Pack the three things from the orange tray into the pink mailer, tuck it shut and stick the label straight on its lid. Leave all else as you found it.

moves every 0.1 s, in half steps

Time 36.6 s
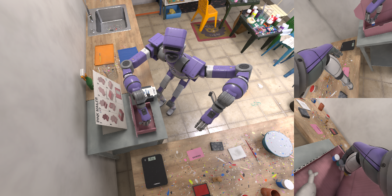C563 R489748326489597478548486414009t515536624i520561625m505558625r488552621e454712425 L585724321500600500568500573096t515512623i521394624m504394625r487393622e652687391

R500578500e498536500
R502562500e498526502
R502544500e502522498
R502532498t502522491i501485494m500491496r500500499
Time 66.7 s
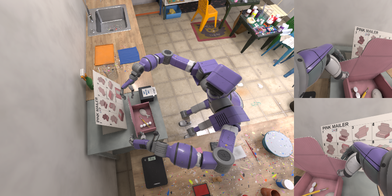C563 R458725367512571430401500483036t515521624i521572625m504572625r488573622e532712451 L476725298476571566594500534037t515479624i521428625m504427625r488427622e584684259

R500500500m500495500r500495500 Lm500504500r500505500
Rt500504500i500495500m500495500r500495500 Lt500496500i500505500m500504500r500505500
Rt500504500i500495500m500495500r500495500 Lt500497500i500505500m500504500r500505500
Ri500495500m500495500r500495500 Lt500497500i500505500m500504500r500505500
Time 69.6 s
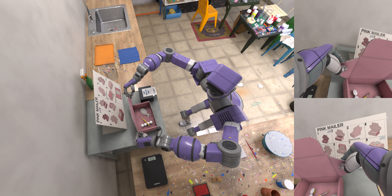C563 R461725367500571429400500500000t515539624i521550625m504551625r488551621e535710455 L480725300464571561586500550000t515461624i521450626m505448624r488448621e587669266

R514500495500518500500 L511502507500480498500e507480513
R517500494500522500500 L513502513500476498500e508492501
R521500494500532498500 L516502520500466500500e503510488
R523500492500538498500 L517502524500458502500e496522482
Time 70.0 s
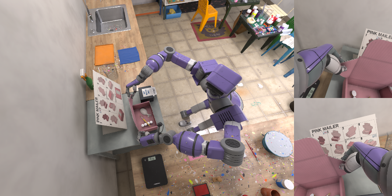C563 R463725367488571430401500517000t515539624i521550625m504551625r488551621e536709457 L482725301455571554576499565000t515461624i521450626m505448624r488448621e589667266

R525500487500540500500 L517500528500456502500e485526490
R524500481500540500500 L513500529500458500500e472522503
R524500479500538500500 L509502531500462500500e467512513
R522500478500532500500t501516494i499490496m501496498r500499499 L509502529500470502500t502483493i499512495m500503498r500502499e468508517
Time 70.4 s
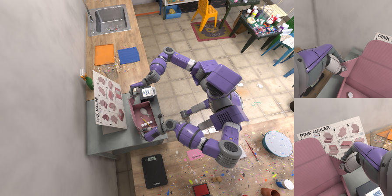C563 R467725366469571437410500544000t516539623i521551625m504550624r488549621e534707453 L485725304440571537553500585000t515461624i521449626m505449623r488449621e585671266

R520502482498522500500t499500500i500499500m500501500r500501501 L511504525500482500500t499500500i500501500m500500501r500499500e477506512
R517504488500512498500t499499500i500500499r500503501 L510506521t500501500i500501500m500499500r500497501e486508503
R515504492500506498500t499499499i500500499m499502500r500504501 L510506517502498500500t499502500i500500499m500498500r500497501e492512499
R514506495t499501499i500498499m500501500r500502500 L507506511t500502500i500499500m500497500r500497500e494510499
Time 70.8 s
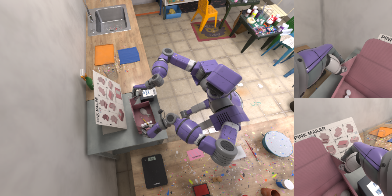C563 R470725364462571440416501554002t516537624i522554626m504552625r488551621e532706450 L487725308437571532545500589001t515463624i521446627m505447624r488448621e583673267

R514504497500500500500t499500500i500499500m500501500r500501500 L503504508t500502499m500497500r500497500e496506498
R512504497t500495500i500505499m500507500r500507500 Lt500504500i500493499m500494501r500493500e496502500
Rt500494500i499507499m500507500r500508500 Lt500502500i500491499m500494501
Rt500496501 Li500492498
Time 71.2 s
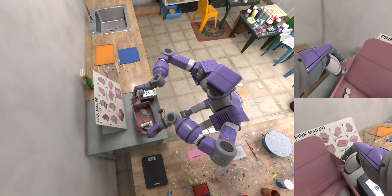C563 R472725364462570440416500555011t515533623i522560625m504558624r488558621e532707450 L487725308437570532545500589012t515466624i521438626m505440625r488441621e582673266

Rt500500501i499502499m500502501r500503500 Li500498499m499497501r500498500
Rm500501501 Lt500500501i500503500
Ri500499499 Li500504500
Ri500498500m501500500 Lr499500500
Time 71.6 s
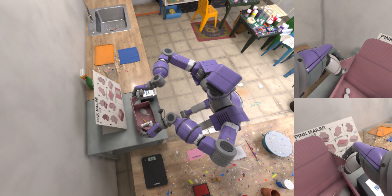C563 R472726364462571440416501554014t515533624i521563625m504561626r488560621e532707450 L487725308437570532546500589014t515466625i521438626m504437626r488439621e582673266

Li500502500
Rt500498500i500499500m501501499r500502500 L500500502t500501500r500499500
R508502495500496500500 L505502510500498500500e494502505
R513502493500494500500t500498500i499500500m500502500r500503500 L510502519500496500500t500502500i500501500m500499500r500499500e488508505
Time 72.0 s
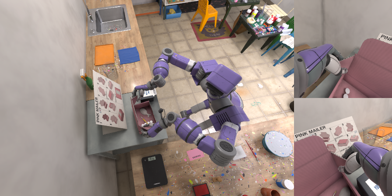C563 R473726363463571440415501553017t515532624i521564625m505563625r488562621e532707450 L488726309437570532545500589015t515467625i521438626m504437626r487438621e582673267

R513502489500494500500i500499500 L513502525500494500500i500501499e485510506
R513500487t500498500i500499500m499501500 L511502527t500502500i500500499m501498499r500499500e483514506
R512502483500498500500t500499500i501499500 L507502527500498500500e480522502
R512500481t500499500m499501500r500501500 L505500528t500502500i500499499m500498500r501499500e476532501
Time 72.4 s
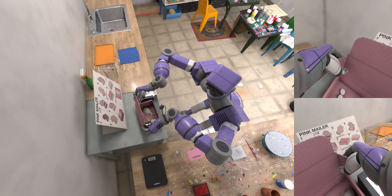C563 R475726361464571439414500551019t515530624i521564625m504565625r488565621e532707449 L490726315436571530542500591018t515469625i521437625m504435625r487435622e579677267

R508498483t500499500 L499498528m500500501e472544497
R507500487i500501500m501500500 L497500524i500499500m500501500e470552497
R501500494m501499500 L497502514e480538498
Rm500499500
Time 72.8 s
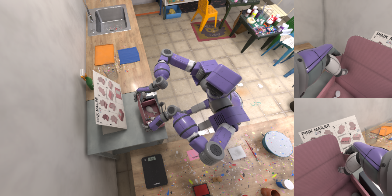C563 R476726358464571439414500551021t515529624i521564625m504565625r488566621e531706447 L490726318436571530542500591020t515470625i521436625m504435625r488433622e574685266

Rr499499500 Lr499502499
Rr499498500
L500500500500498500500
Lr500503500
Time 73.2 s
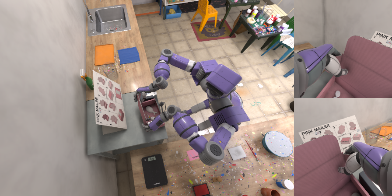C563 R476726358464571439414500551021t515529624i521564625m504564625r487566622e531706447 L490726318436571529542500591020t514471625i521436625m504436625r487434622e573685266

Rr501498500
R500500500500498500500t501498500i500502500m500503500r501501500 L500500498500502500500t501503499i500497500m500498500r501501500
R492502505500488500500t501493500i500506500m500507500r501505500 L501500490500508500500t501509499i500493500m500493500r501496499
R485502514500476500500t501496500i500502500m500502500r500502500 L504500479500516500500t501504499i500498500m500498500r501499499
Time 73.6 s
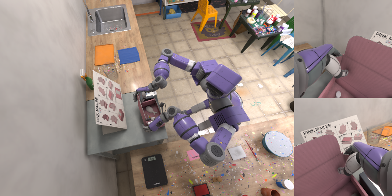C563 R476726359468571437411500546029t515525625i521568625m504569625r488569622e531707448 L490726317437571532545500589029t515476624i521432625m504431625r488432621e574685265

R485500528500470500500t500494500i500506500m500505500r500506500 L511500471500522500500t500506500i500494500m500494500r500493500
R490500535500470500500t500499500i500502500m500502500r500502500 L517500466500526500500t500503500
R496500543500470500500t500496500i500505500m500505500r500505500 L523500465502528500500t500504500i500495500m500495500r500494500
R502498542500472500500e537500550 L527498471502526500500r500497500
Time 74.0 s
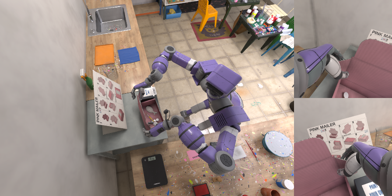C563 R475726366482571432403500526037t515521625i521572625m504573625r488573622e537709458 L494726311444571543561500579038t515480624i521427625m504427625r488426621e585689256

R508496539498476500500i500503500 L528496475500522500500
R508494535498480500500 L526496479500520500500
R506496523500486500500 L519496486500512500500
hold
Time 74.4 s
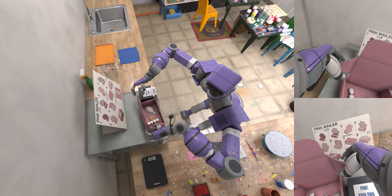C563 R476725372490571430401500513040t515520625i521574625m504574626r488575622e543709465 L499725308449571549569500572040t515481624i521426625m504426625r488425621e594691250

hold
hold
hold
R506500499500502500500 L504502500
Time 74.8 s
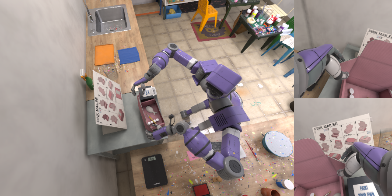C563 R476725372490571430401500514040t515520625i521574625m504574626r488575622e543709466 L499725308449571549569500572040t515481624i521426625m504426625r488425621e594691250

R510500497500504500500t500504500i500497500m500497500r500496500 L506502499500498500500t500498500i500502500m500503500r500503500
R510500497t500506500i500495500m500495500r500494500 L504502500500496500500t500496500i500504500m500505500r500505500
Ri500495500m500495500r500494500
R500500502t500505500i500495500m500494500r500494500 L500500502t500497500i500504500m500505500r500505500
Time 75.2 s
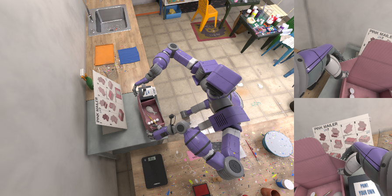C563 R478725371489571430401500515029t515525625i521569625m504569626r488568622e544709466 L499725308448571548568500573032t515477624i521430625m504431625r488430621e594691250

Rt500504500i500495500m500494500r500494500 Lt500497500i500504500m500505500r500505500
Rt500504500i500495500m500494500r500494500 Li500504500m500505500r500505500
Rt499505500i500495500m500494500r500494500 Lt500497500i500504500m500505500r500505500
Ri500495500m500494500r500494500 Li500504500m500505500r500505500
